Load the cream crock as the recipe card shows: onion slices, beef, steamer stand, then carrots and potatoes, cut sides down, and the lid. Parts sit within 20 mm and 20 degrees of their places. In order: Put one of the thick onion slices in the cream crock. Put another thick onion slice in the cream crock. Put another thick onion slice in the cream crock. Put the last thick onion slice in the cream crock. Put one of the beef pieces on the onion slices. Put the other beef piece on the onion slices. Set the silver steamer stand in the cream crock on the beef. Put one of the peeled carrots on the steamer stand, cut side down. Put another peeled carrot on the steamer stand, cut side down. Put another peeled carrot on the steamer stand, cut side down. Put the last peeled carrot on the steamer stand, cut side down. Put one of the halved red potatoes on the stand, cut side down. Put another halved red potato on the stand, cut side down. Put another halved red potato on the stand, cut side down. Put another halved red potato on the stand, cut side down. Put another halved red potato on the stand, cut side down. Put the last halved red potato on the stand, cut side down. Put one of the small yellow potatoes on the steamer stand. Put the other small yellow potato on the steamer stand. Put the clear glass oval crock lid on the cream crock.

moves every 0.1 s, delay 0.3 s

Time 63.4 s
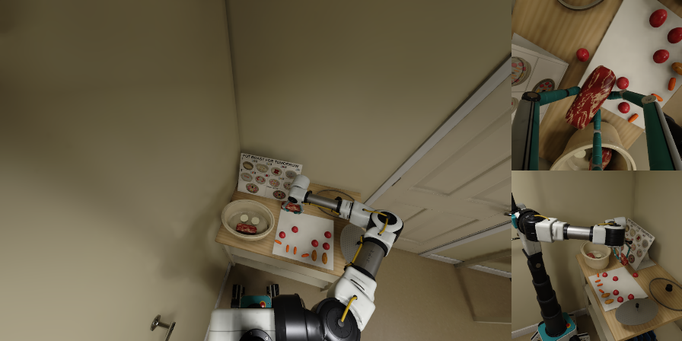C552 R553760379499600501471501404047t500457698i520514697m481512697e612663313

R430491493
R430498493502499500500
R429504493502500500500
R430511493502500500500
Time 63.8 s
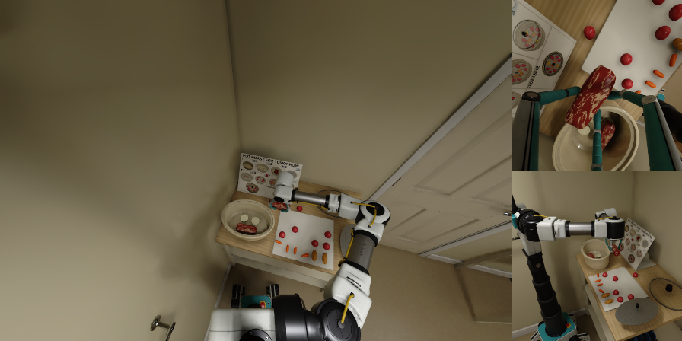C552 R532751378500600503472503404047t500457698i520514697m481512697e602661321

R433518493503500500500e449514521
R440528493
R450537494502499500500
R465545495
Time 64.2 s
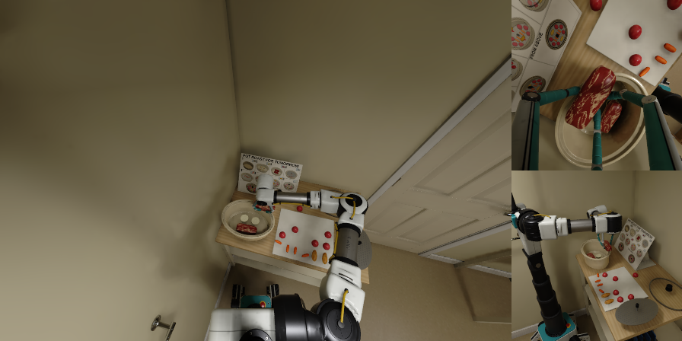C553 R506753376500600505472505404047t500457698i520514697m481512697e582664333

R481552497
R493553497
R499550498
R500540497
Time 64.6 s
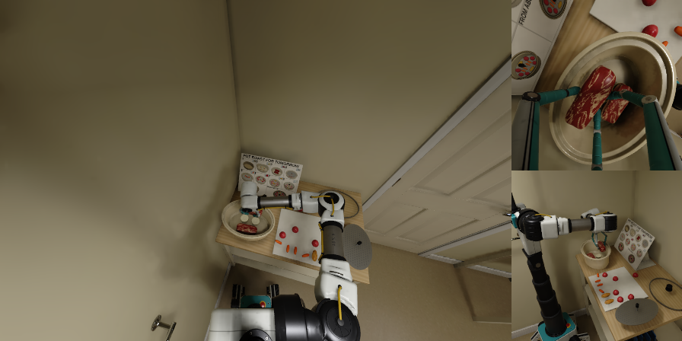C553 R492764375500600506473506404047t500457698i520514697m481512697e572670336

R499529498
R499517498e497508498
R499508498e499503499
hold
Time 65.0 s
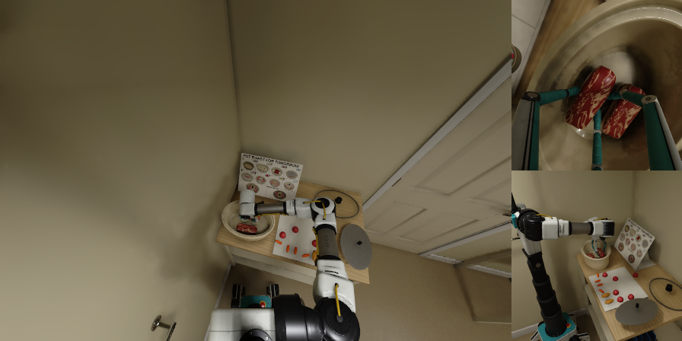C553 R490781374500600506473506404047t500457698i520514697m481512697e568680334

R499499499501500500500
hold
hold
R499499499t500527495i492487497m504490498
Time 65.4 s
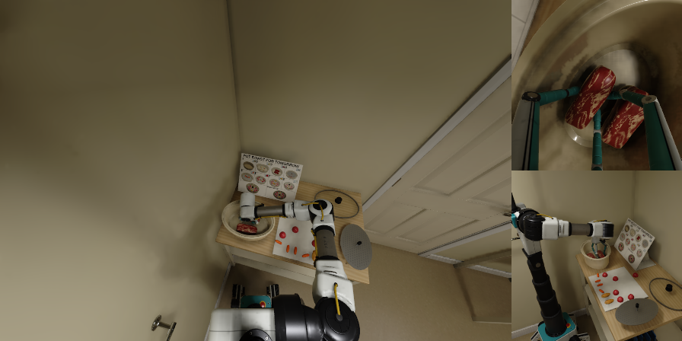C553 R490786374500600507473506404047t500457698i520514697m481512697e567683334

Rt500509499i499494499m500495499
Rt500499500i501500500m499500500
Rt500498500i502499500
R499497499t500499500i502499500m498500500
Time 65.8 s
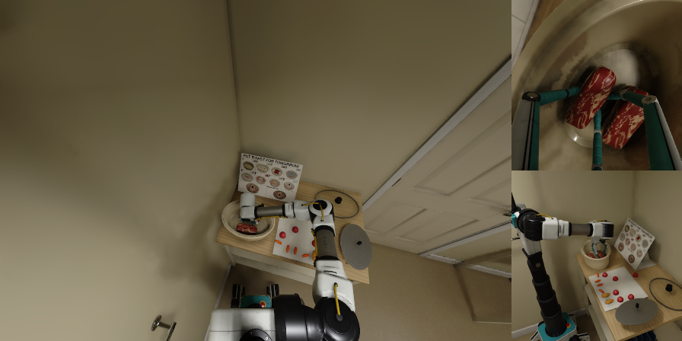C553 R490786374500600507473507404048t500457698i519516697m481514697e567683334

R499495499t500499500i503500500m497500500
R499488499t500497500i508502501m492503501
R500479498t500493500i518507501m481508501
R502464498i515506502m483508502
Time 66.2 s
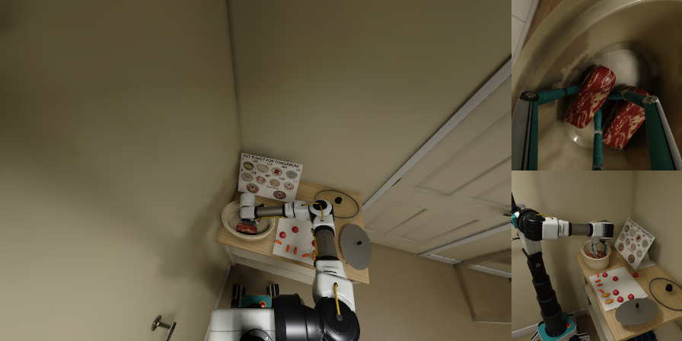C553 R490786374500600507473507404053t500453699i521517697m480514697e567683334

R506451497t500499501i509504501m490505501
R519446494500502500500t500503501
R534448490499503500500t500504500i501500500e540467494
R550457486499505500500t500504500i501500500
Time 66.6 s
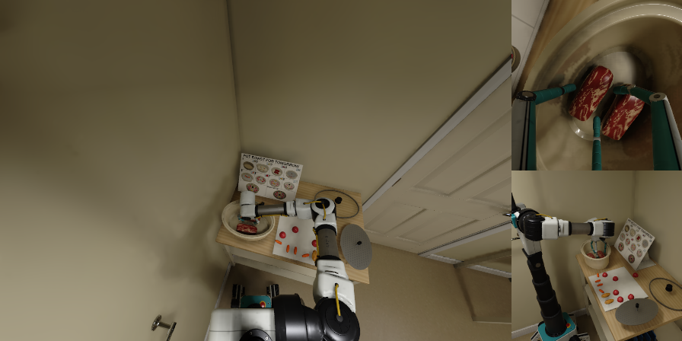C553 R491776374500600508473507404083t500446699i539523699m461523699e570678335

R559465484499506500500t500504500
R563473481498507500500
R564478480498507500500
R565481480498507500500
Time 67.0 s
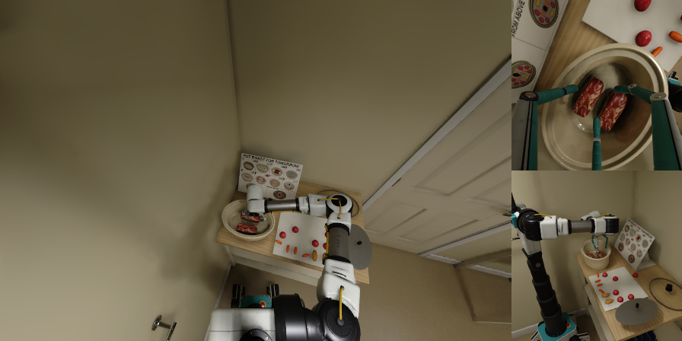C553 R505761370499600508469507405080t500452700i539523699m460523699e586668331

R566484480498507500500
R567487480498507500500e554488457
R567489480499507500500e553489452
R566491481499507500500e549489450
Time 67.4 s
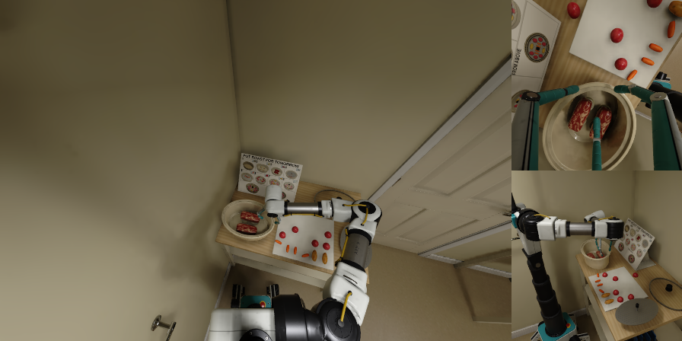C552 R527755364499600506461505408079t500453700i540523699m460523699e605664320

R565493482499507500500
R565495482498507500500
R566497481498507500500
R568499480498507500500
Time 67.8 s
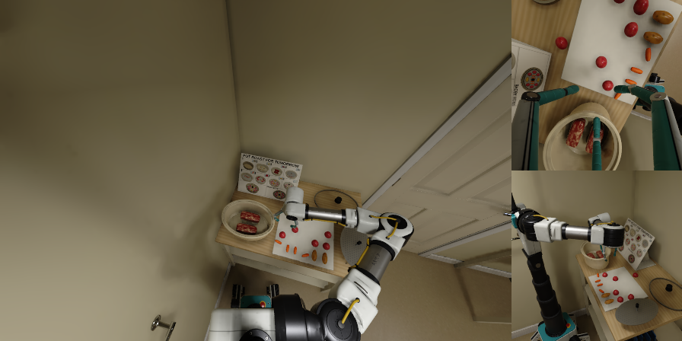C552 R549752358499600505454504412079t500453700i540523699m460523699e621660304

R569499480499507500500
R569500481499507500500
R569500482499507500500
R569501482499507499500
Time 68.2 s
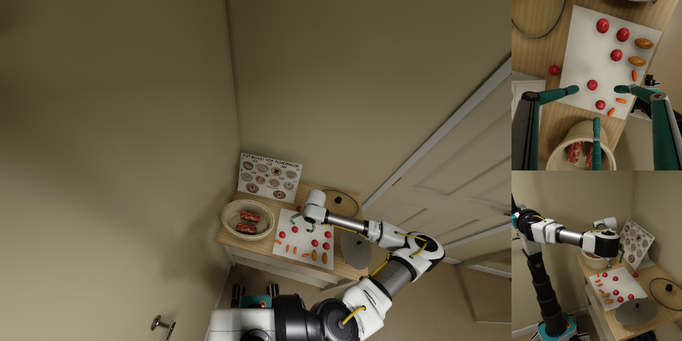C552 R571751351498600503447502415079t500453700i540523699m460523699e633660285

R569502481499507499500
R568503480499507499500
R568504480499507500500
R568505481499507500500
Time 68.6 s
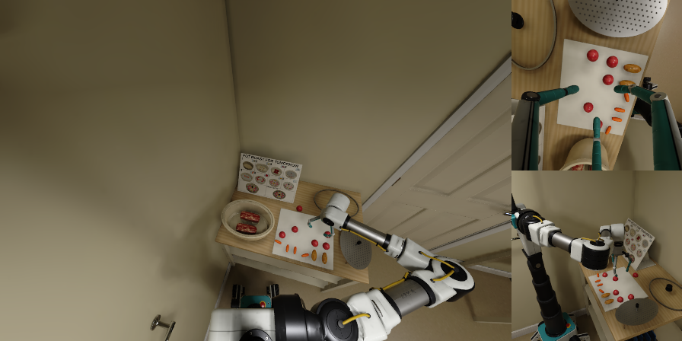C552 R595752345498600503440501420079t500453700i540523699m460523699e639659266

R569507481499507500500
R568508480499507499500
R566509478499506499500
R562510479499505499500
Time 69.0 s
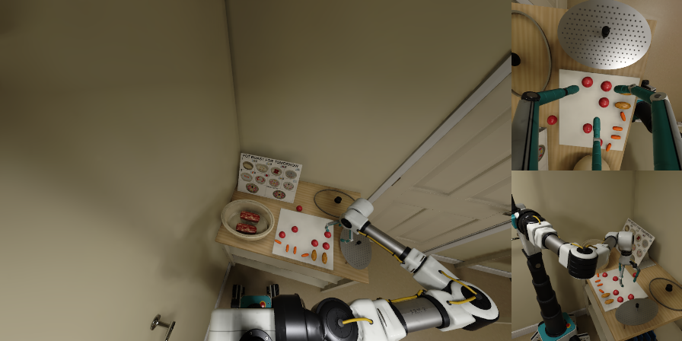C552 R617754339498600501434500425079t500453700i540523699m460523699e641658252

R556511481
R543512486500502499500
R528511491
R513508495
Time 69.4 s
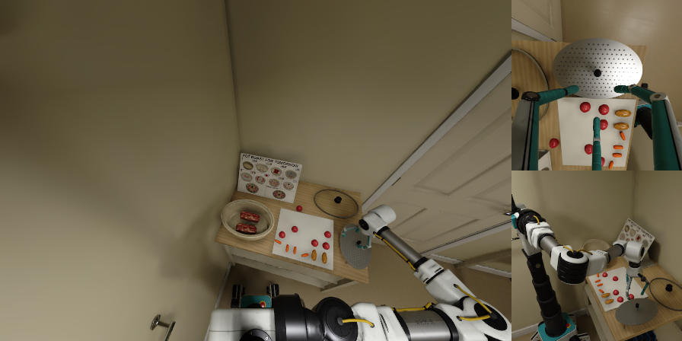C552 R639758332498600500429499429079t500453700i540523699m460523699e641657243

R505503498
hold
hold
hold
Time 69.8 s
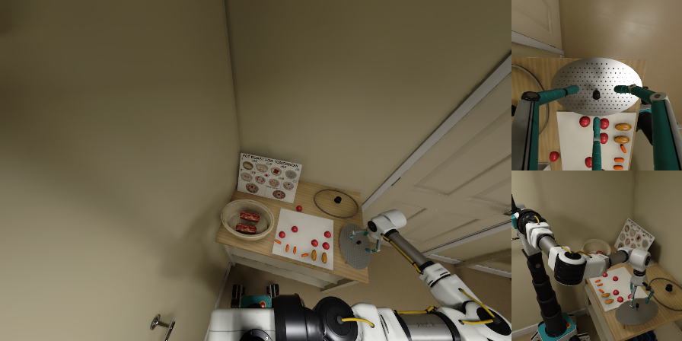C552 R646761330498600500429499430079t500453700i540523699m460523699e641657242

hold
hold
R498499499
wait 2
R498504499t500506500i495497500m505497500
R497509499t500511500i490494500m510495500
R497516499t500512500i490494500m510494500
R498519499t500512500i490494500m510494500
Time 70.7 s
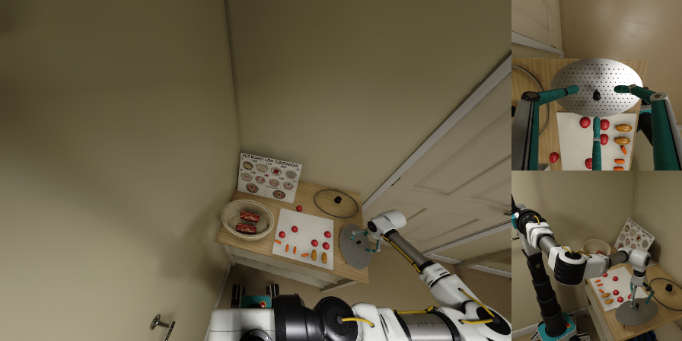C552 R646762330499600500429499430079t500454700i539523699m460523699e641657242

R498517500t500507499i491495499m509495499
R498513500t500501500i499500500m501500500
Rt500502500i498499500m502499500
Rt500513497i486492496m514492496
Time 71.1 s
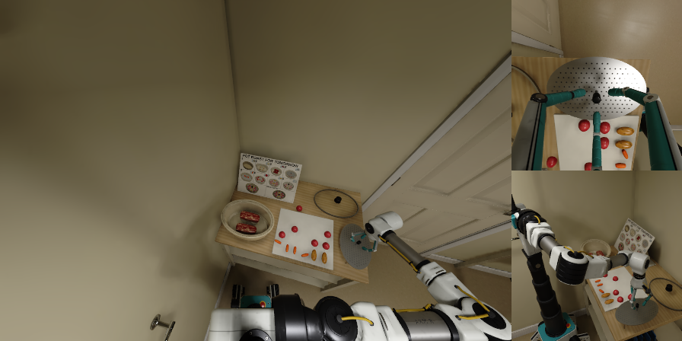C552 R646768330499600500429499430045t500471699i525514699m475514699e641658244

Rt500501500i500499500m501499500
R499499499t500496501
hold
Ri502502501m497502501
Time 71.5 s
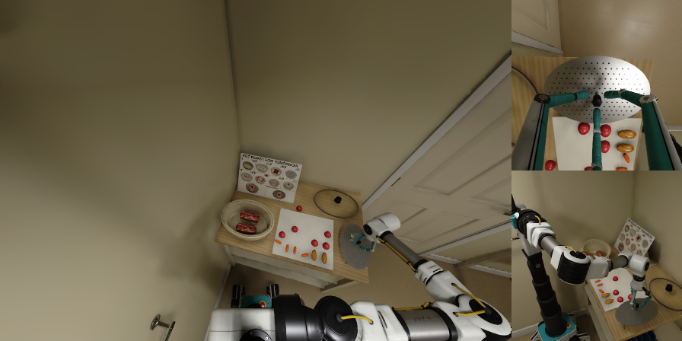C552 R646770330499600500429499430028t500478698i517510697m483510697e641658245

Rt500505500i495498500m504498500
Rt500511500i490495500m510494500
Rt500512500i490494500
Rt500512500i490494500m509494500
Rt500504499i496497499m504498499
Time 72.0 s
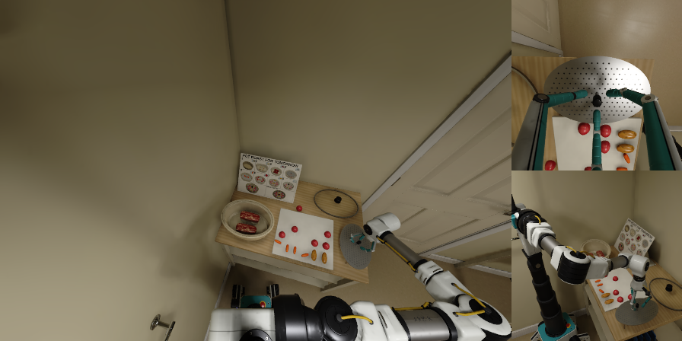C552 R646770330499600500429499430037t500475699i521512699m479512699e641658245

Rt500513495i483490493m517490493
Rt500524489i469482484m530483485
Ri471483485m528484486
Rt500521491
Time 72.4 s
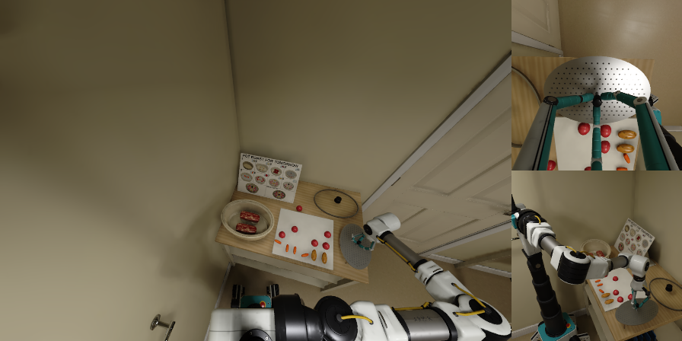C552 R646770330499600500429499430014t500487699i512507699m489506698e641658245

Rm527485487
Ri472482486
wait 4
R499497499
hold
hold
R498490499
R495483499
R486475501
R474470503500502500500
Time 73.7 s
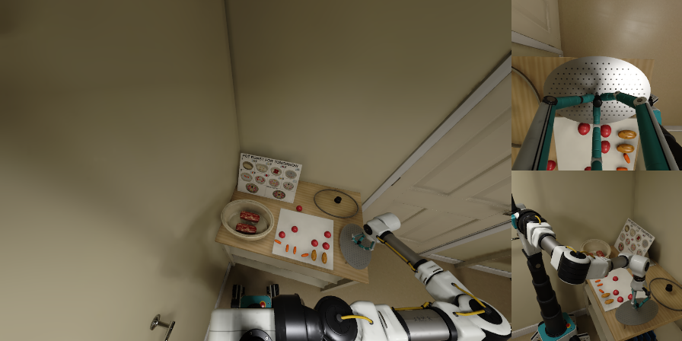C552 R646770330499600500429499430011t500489698i511507699m490506698e641658245

R460466507500505500500t500523491i467479482m532483484
R448465510500509500500t500526489i463477479m536481481
R439467513500514500500t500530486i460475475m539479477
R434470514500518501500
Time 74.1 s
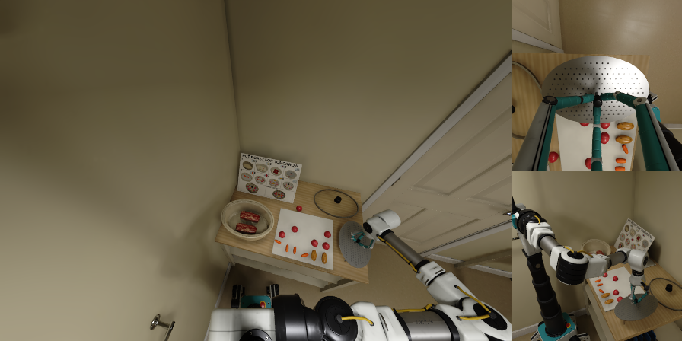C552 R641763331499600501428500431011t500489697i511507699m490506698e641657244

R432471514500520501500t500529487
R431472514500521501500
R431472514500521500500
R431474515500522500500
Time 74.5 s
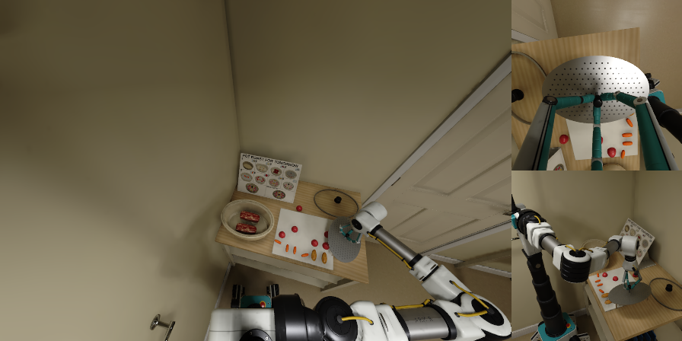C552 R622752336499600501418500443011t500489697i512507698m490506698e641657247

R430476515500522500500e493500545
R430477515500522501500
R430478514500522501500
R431479513499522501500
